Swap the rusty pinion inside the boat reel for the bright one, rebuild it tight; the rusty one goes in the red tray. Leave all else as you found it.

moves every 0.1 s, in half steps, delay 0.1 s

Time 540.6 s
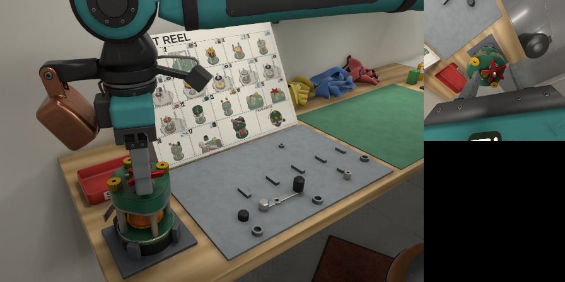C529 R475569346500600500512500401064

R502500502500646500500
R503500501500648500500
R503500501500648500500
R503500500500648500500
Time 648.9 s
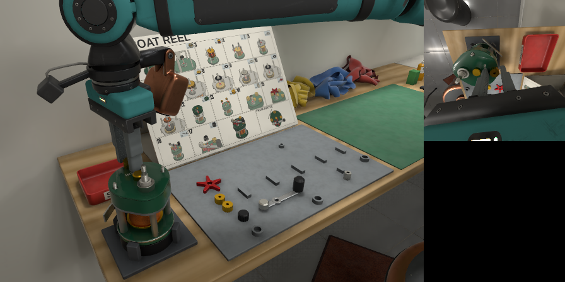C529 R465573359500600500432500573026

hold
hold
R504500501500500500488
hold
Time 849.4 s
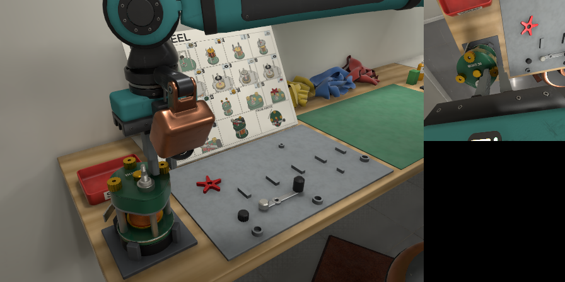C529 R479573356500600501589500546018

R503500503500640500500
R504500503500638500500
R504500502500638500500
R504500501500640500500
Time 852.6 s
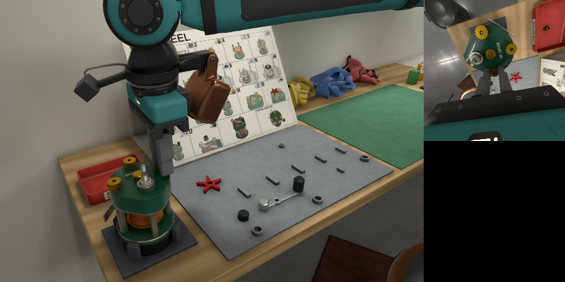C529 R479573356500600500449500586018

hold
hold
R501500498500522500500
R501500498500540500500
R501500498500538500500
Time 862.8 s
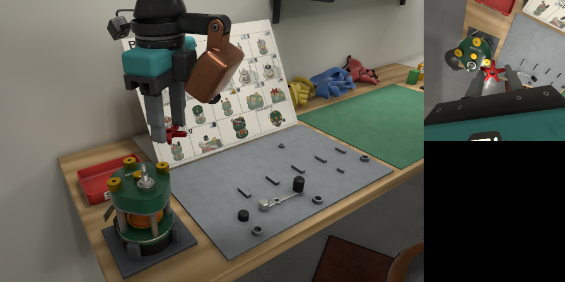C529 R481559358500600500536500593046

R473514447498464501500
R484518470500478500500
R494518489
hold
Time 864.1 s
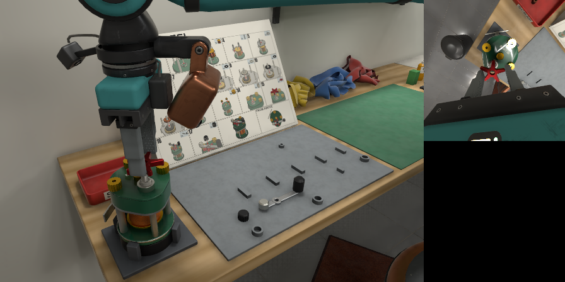C529 R475564347499600500509500600046

R502524502
R502522502500500498500
hold
hold
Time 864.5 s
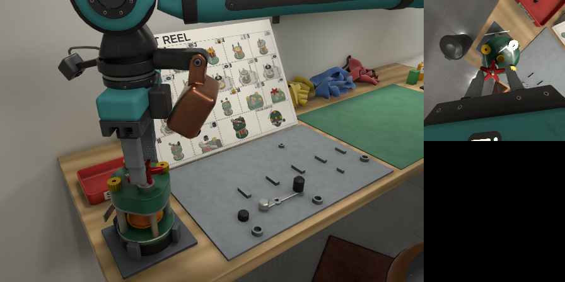C529 R474567347500600500509500600046

R504498502
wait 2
R502502502
R502508502
R502514500
R502516500
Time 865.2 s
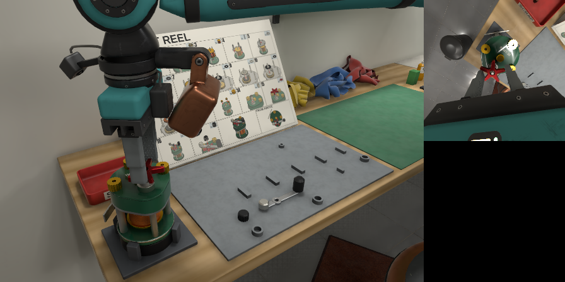C529 R475567347500600500509500600046

hold
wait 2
R502508500
R502502502
R502498500
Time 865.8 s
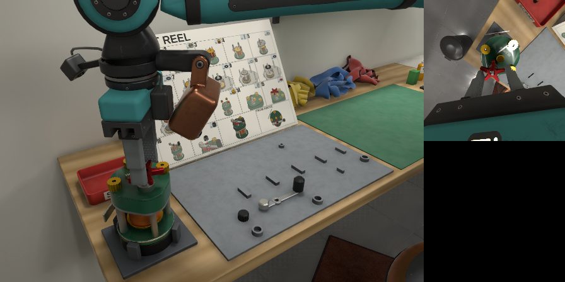C529 R474568347499600500509500600046

R502494500
hold
hold
hold
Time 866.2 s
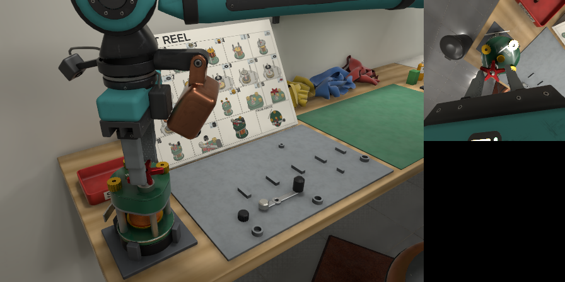C529 R474567347500600500509500600046

hold
hold
R504504502
R502508504
R502512504
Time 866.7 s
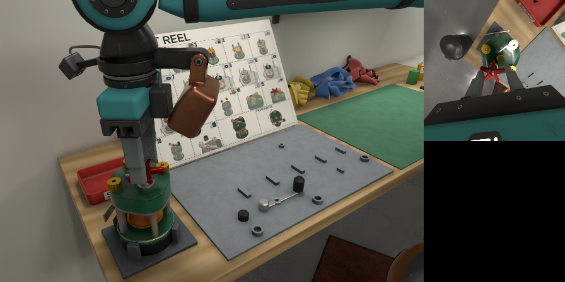C529 R474567347500600500509500600046

R502512502
R502512502
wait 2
R502506502
R502502500
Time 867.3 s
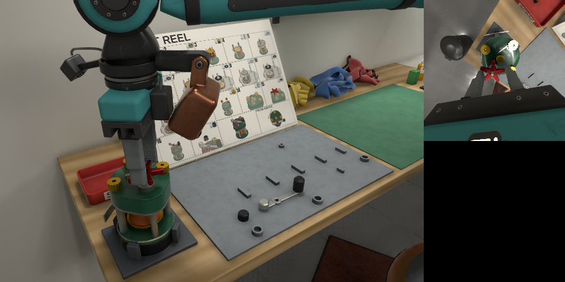C529 R474568347499600500509500600046

R502500500
R502496500
hold
R504494502
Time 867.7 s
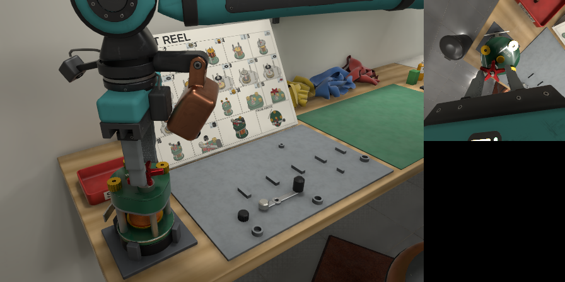C529 R474568347500600500509500600046

hold
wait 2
R502506500
R502514500
hold
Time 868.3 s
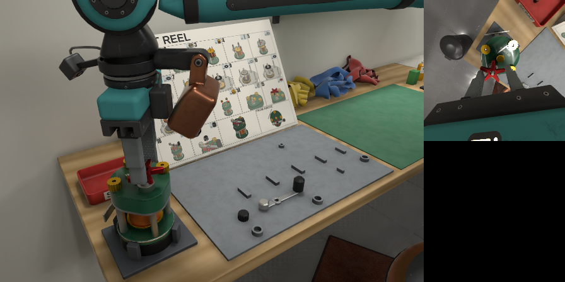C529 R474568347500600500509500600046

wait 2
R502508502
R502504502
R502500502
R502496502
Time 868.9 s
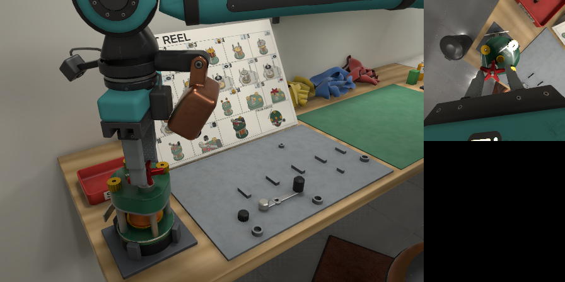C529 R474568347500600500509500600046

hold
hold
hold
hold
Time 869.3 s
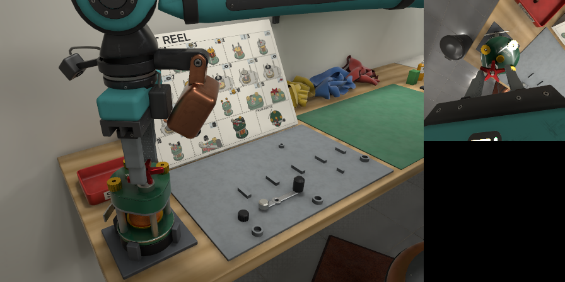C529 R474567347500600500509500600046

R504506502
R504512504
R504512504
hold
hold
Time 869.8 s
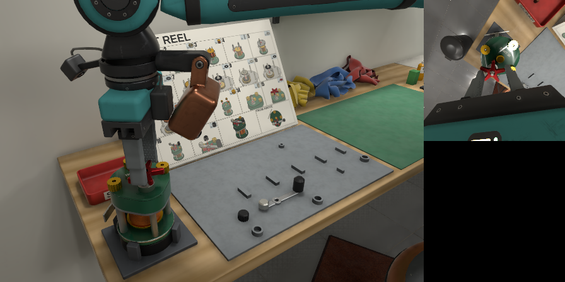C529 R474568347499600500509500600046

R504506502
R504502502
R504492502
R504488500
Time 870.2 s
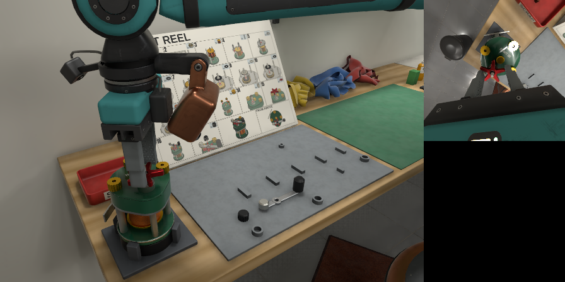C529 R474569347500600500509500600046

hold
hold
hold
hold
hold
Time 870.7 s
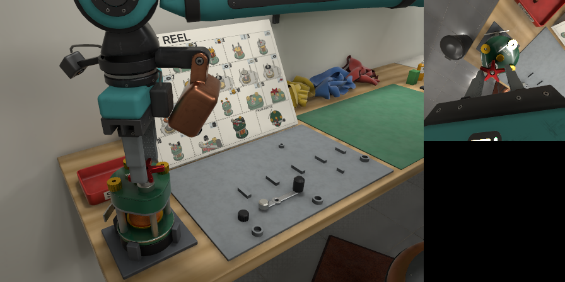C529 R474567347500600500509500600046

hold
R502506502
R500514502
hold
R500510502
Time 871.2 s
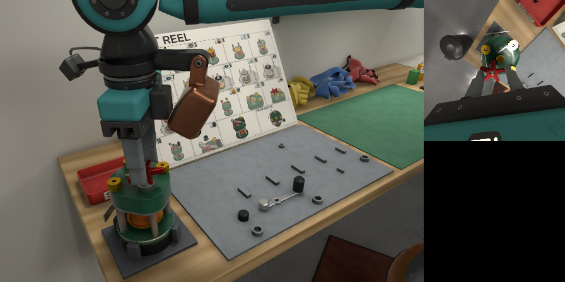C529 R474568347500600500509500600046

hold
hold
R504502500500546502500
R506502499500590502500
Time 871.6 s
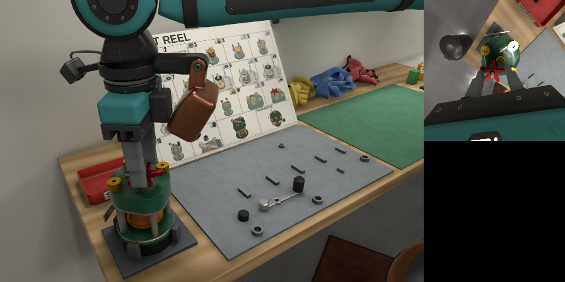C529 R474569347500600500509500600046

R508502499500626502500
R510502497500638500500
R509502495500644500500
R509502495500644500500
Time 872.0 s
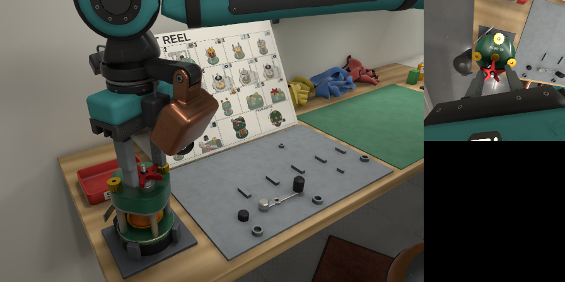C529 R475569347500600501562500578046

R507502495500644500500
R506502494500644500500
R504502495499644502500
R502504494500644502500
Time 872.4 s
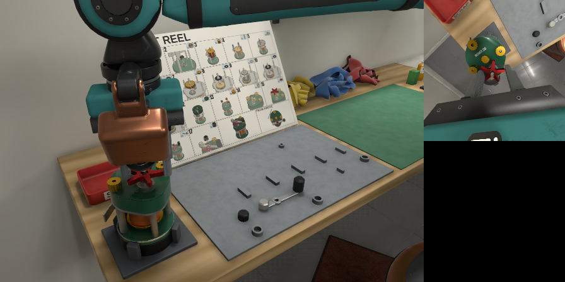C529 R476569346500600501600500509046

R502504496500644500500
R501504496500644500500
R499504498501644502500
R499504499501644501500
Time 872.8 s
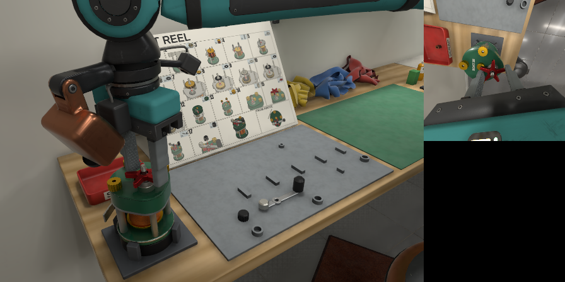C529 R476569345501600500575500434046

R498504499502644501500
R497504501502644501500
R498504501502646500500
R498504504502646500500
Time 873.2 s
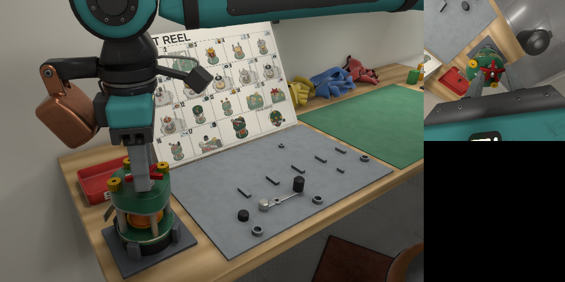C529 R475569345501600500504500400046

R499504504502644500500
R499504507502644499500
R500504507502644499500
R501504507501644499500
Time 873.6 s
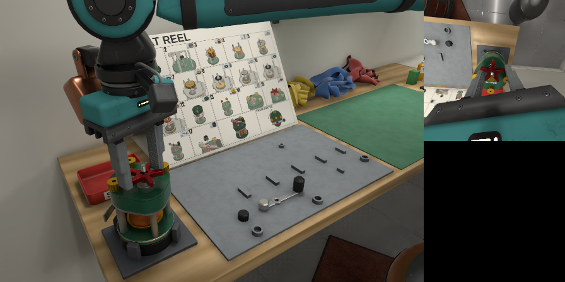C529 R474569344500600499430500429046

R503504509501644498500
R505504509501644498500
R506504509500644498500
R506504510502644498500
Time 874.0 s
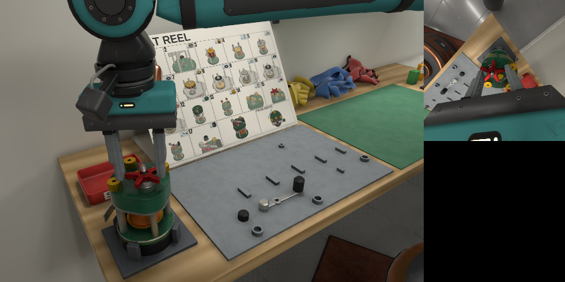C529 R473569345500600499400500502046

R508504508502646498500
R508504507501638497500
R508504504500600497500
hold
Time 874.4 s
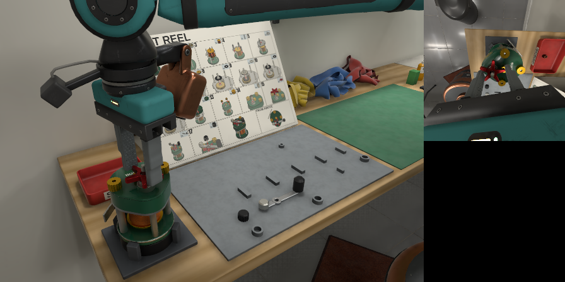C529 R473569346499600499439500579046

R505504503501522498500
hold
hold
hold
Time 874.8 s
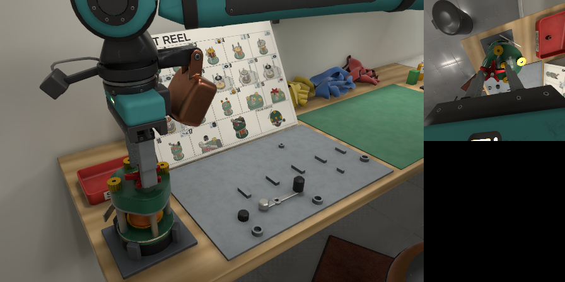C529 R474569347499600500452500588046

R505504503500500500518
hold
hold
hold
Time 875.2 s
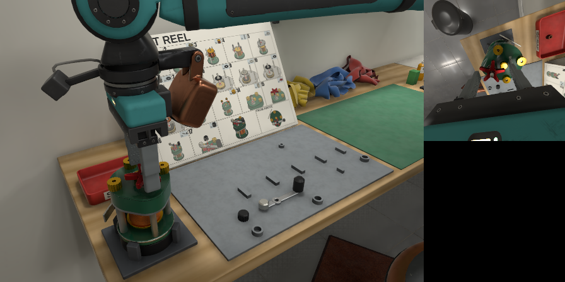C529 R474570347499600500452500588064

R503500499501476498500
R505498496501430498500
R506498494500388500500
R505498494500364500500
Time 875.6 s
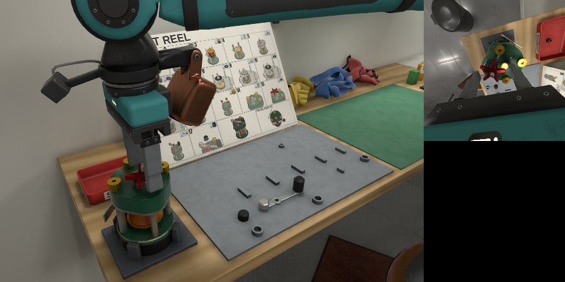C529 R474570346500600500441500581064

R504500496500356500500
R503500498500354500500
R503500501500354500500
R502500502498354500500
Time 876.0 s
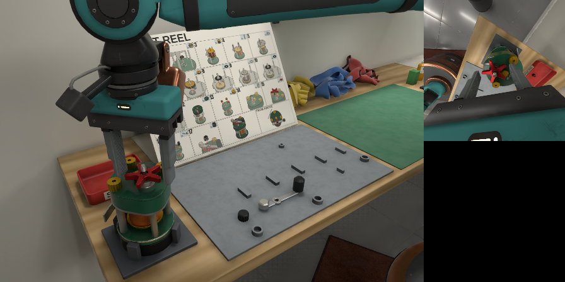C529 R475569345500600500401500516064

R502500502500352500500
R504500501500352500500
R504498502499352502500
R504498501499352502500
